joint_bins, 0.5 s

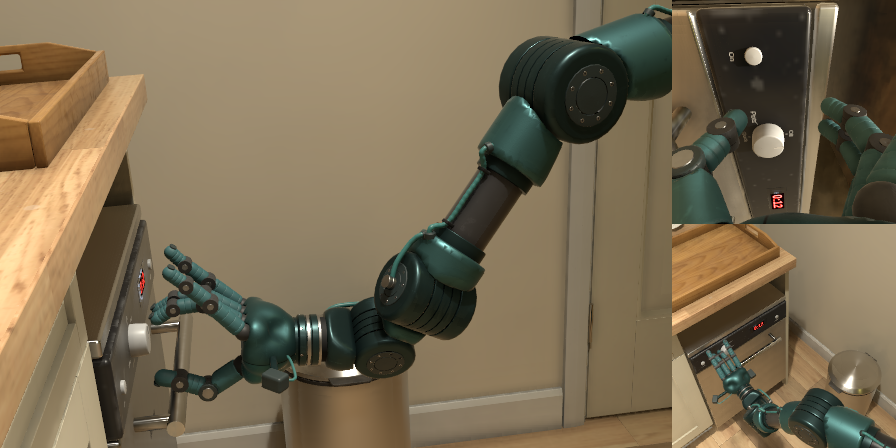R joints 75 94 55 31 -60 26, 149 -901 664, 0 -100 9, 0 9 100, 63, tips 0 -42 144, 35 103 129, 12 39 147, -12 39 147, -35 100 132. Camera 1041 -790 1113, -94 10 -34, 12 99 -6

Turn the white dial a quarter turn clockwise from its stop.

144 121 144 94 126 101 128 128 128 128 128 128 128 128 128 128 128 128 128 128 128 128
